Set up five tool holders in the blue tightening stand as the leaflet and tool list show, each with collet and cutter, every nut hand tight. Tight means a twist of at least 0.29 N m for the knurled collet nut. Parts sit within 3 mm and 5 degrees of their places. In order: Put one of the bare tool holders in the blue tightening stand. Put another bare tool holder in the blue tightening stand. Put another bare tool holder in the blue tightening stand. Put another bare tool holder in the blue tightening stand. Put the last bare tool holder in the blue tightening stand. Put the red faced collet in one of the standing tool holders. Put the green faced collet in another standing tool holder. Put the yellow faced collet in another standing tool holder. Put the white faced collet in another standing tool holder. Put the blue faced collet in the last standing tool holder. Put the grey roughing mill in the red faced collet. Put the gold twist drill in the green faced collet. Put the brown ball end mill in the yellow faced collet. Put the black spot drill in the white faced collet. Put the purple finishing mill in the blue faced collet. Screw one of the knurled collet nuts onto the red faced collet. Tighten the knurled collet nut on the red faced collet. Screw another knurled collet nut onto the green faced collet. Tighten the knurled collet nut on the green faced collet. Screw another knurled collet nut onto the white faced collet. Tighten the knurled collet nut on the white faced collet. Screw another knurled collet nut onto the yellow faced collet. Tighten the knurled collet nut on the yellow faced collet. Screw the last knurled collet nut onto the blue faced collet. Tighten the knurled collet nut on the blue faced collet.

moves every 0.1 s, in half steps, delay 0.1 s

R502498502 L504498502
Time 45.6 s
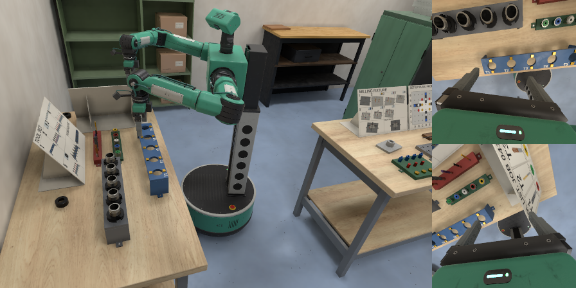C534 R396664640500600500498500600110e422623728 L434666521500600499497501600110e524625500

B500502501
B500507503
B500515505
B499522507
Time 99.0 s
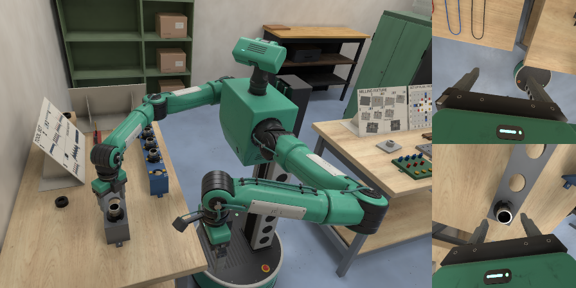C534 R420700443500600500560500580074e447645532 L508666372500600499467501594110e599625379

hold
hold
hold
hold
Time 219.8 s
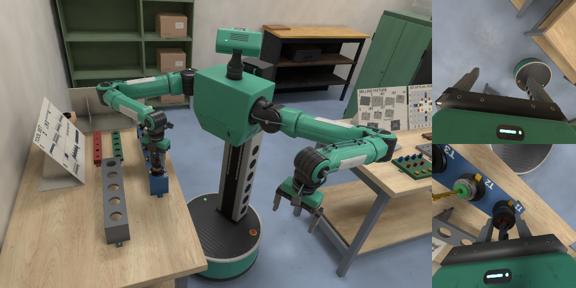C534 R450703509500600500588500452049e385654576 L571666403501600499425501566110e647626455

R504502506500608498500e500508502
R504502506500606498500
R504502504500606498500
R504502504500608498500
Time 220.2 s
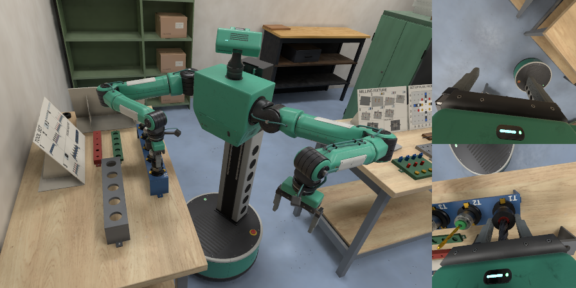C534 R450703509499600500527500404049e385655576 L571666403501600500425501566110e647626455

R504502504500608498500e500510502
R504502504500600498510
R504502502500564498508
hold
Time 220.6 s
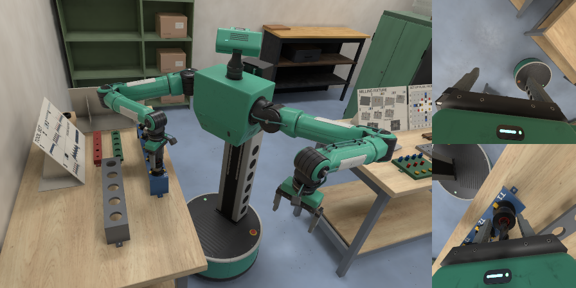C534 R450704509500600500456500410059e386657576 L571666403501600499425501566110e647626455

hold
hold
hold
R500498504500454500500
R500498504498410500500
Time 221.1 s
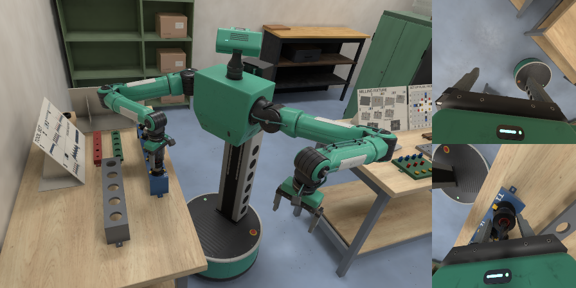C534 R450704509500600500452500412057e386658576 L571666403501600499425501566110e647626455

R500498502498392500500
R500500502500390500500e498486498
R500500504500390500500
R500498504498390500500
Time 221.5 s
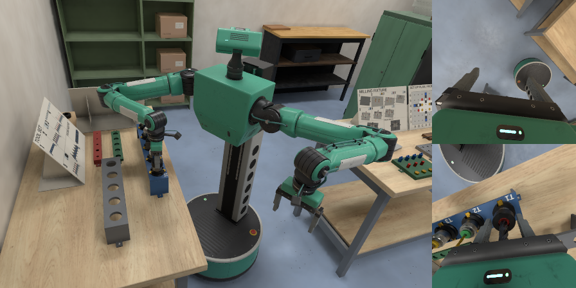C534 R450704509500600500524500403057e386656576 L571666403501600499425501566110e647626455

R500498504498390500500
R500498502498390500500
R500500502500390500500
R500500502500390500500e498486498
